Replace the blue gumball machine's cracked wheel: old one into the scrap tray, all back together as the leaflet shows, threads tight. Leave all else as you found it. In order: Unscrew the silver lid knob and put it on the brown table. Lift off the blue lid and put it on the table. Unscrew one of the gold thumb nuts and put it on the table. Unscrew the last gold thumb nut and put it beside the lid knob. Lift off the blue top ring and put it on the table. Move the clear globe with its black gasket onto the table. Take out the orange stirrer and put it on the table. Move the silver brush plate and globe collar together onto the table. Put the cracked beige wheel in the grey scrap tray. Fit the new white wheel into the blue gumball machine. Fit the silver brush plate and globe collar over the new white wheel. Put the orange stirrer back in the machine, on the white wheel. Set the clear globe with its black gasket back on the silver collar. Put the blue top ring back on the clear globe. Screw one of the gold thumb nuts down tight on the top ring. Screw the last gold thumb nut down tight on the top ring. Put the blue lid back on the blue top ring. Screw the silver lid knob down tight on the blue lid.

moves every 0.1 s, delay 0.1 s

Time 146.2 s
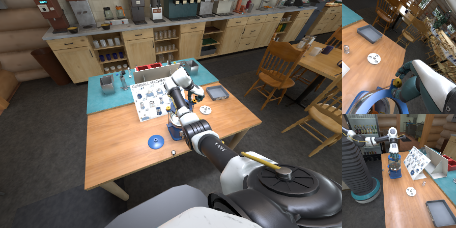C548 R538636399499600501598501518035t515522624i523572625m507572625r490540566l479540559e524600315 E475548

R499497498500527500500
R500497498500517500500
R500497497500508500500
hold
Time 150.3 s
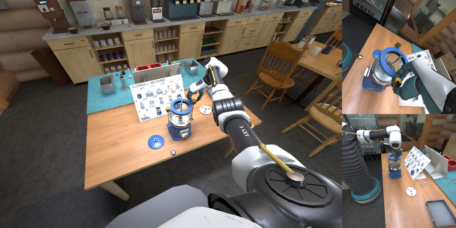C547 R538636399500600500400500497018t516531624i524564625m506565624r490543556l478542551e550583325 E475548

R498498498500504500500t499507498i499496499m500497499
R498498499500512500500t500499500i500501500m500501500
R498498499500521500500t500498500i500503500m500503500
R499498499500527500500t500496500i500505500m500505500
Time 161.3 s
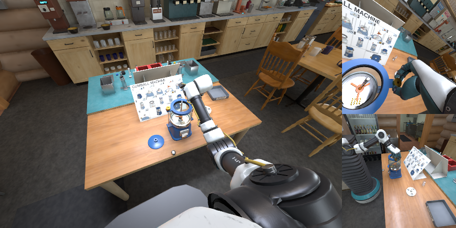C547 R537636399501600499500501600018t517530624i523563625m506564625r490540559l479539553e549615301 E475548

R500498499500442501500
R500498499499444501500
R500498500499447501500r499501499l500501499
R500498500499450501500
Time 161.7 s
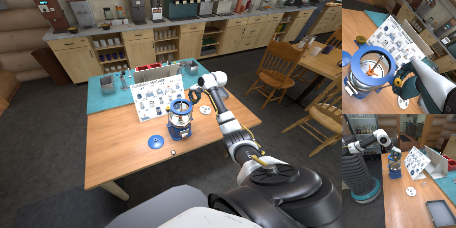C547 R537636399502600500431501572018t516531624i523563625m505564625r490541557l479541552e563608305 E475548

R500498500500456501500
R500498500500461501500t498519494r500502499
R500498500499465501500
R500498500499471501500
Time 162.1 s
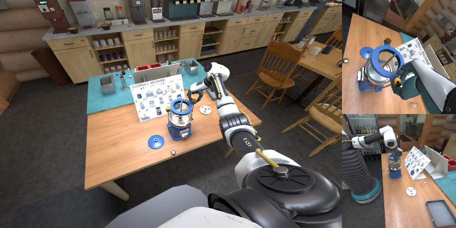C547 R538636399501600501402501522018t517531624i524563625m505563625r490542556l478541551e558596317 E475548

R499498499499479500500
R499498499500488500500t496518494m501491497
hold
hold
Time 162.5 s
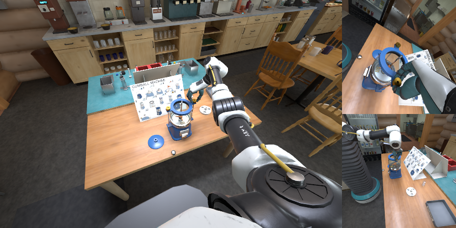C547 R538636400500600500400500497018t517531624i524564625m506564625r490543556l478541551e550583326 E475548

hold
R498498498499502500500t498511497i499495499m500494498
R498498499499504500500t500502500i500499500m500499500
R499498499500512500500t500498500i500502500m500502500
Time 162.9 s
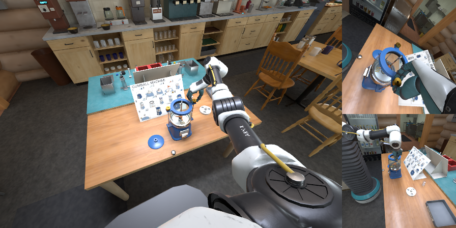C547 R538636399500600500400500497019t516531624i524564625m507565625r490543556l478541551e550583326 E475548

R499498499500520500500t500497500i500504500m500504500
R500499498500525500500t499493500i500507500m500507500r500499501l500499501
R499498497499527500500t499492500i499507500r500499502l501498503
R499498497499531500500t499495500i499504500r500498506l500498505
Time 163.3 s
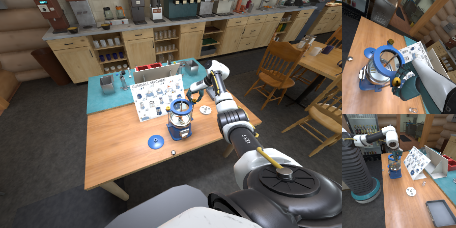C548 R538636399501600500403501522029t516526625i524569625m507570625r490542556l478541551e556593319 E475548

R499498497500540500500r500499504l500499503
R499499498500548501500t499500500i500499500l500500502
R498499497501553501500r500498503l501500502
R498498498501554500500r500498503
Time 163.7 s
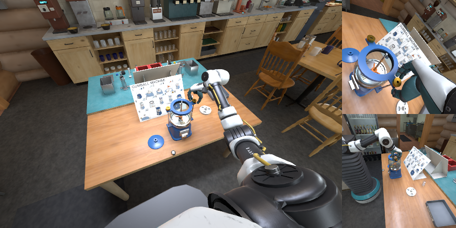C548 R538636399500600499429501570035t515522625i523572625m507572626r490541561l478539555e563604308 E475548

R498498499500557500500r500499503
R499498500500559500500r500500502l500500502
R498499500500560500500
R498499499500561499500r500501502l500500502
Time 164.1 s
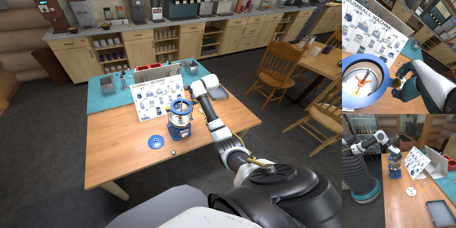C547 R537636399499600500497500600035t515522625i524571625m507572626r490539564l479539558e556614301 E475548

R499499499499561499500
R499499499499561499500
R499498499499561499500
R499498498499560499500
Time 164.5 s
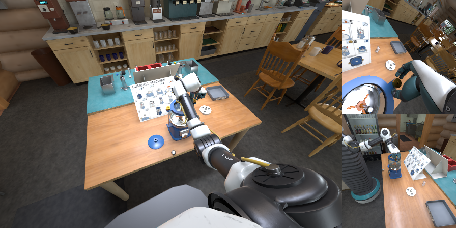C547 R538636400499600501570501571035t515522625i524571625m507572626r490540566l479539559e536613304 E475548

R499497498499552499500
R499497497499545499500
R499497497499539499500
R499497497499534500500
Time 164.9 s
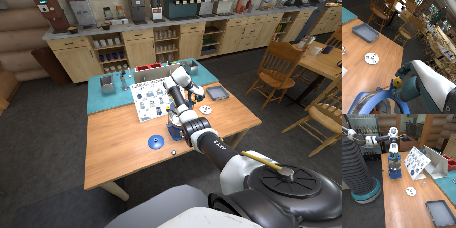C548 R538636399499600501599500511035t515522625i524571625m507572626r490540566l479539559e524600315 E475548

R499497498500527500500
R499498498500517500500
R500498498
hold
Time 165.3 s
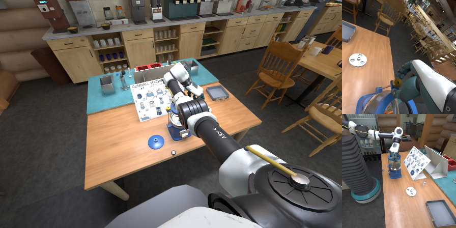C548 R537636399500600500598500479035t515522625i524571625m507572626r490540566l479539559e519584323 E475548

hold
hold
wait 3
R500497497t500509500i500492500m500491500
R500497497500499500500t500504499i500499500m500498499
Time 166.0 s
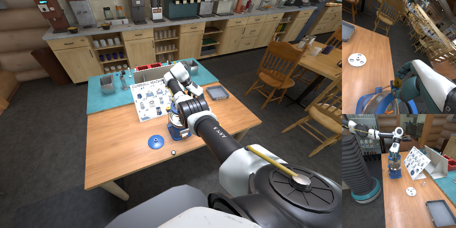C548 R538636399500600500598500479035t515522625i524571625m507572626r490540566l479539559e519583324 E475548

R500498497500498500500t501510498i500496499m499495498r500500498l500500499
Rt500502500i500495500m500494500r499500500l501500500
R499498498500498500500t500498500i500496500m500496500r500500501
R500497498500496500500i500497500m500497501r500500501l500500501
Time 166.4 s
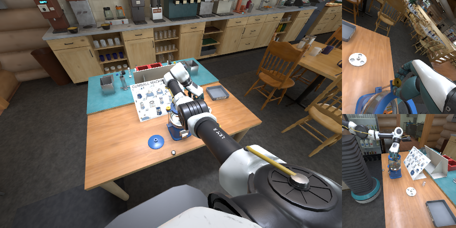C548 R538636399500600500598500481022t515528624i524565625m506564625r490540565l479539559e520585323 E475548

R500498499500487500500t500504499
R499498499501477500500t501512497i499495498m500496498r500500498l500500498
R499498498501470500500t502520495i499492498m500493497r500500497
R499498498501466500500t501519494i499491497m500491496
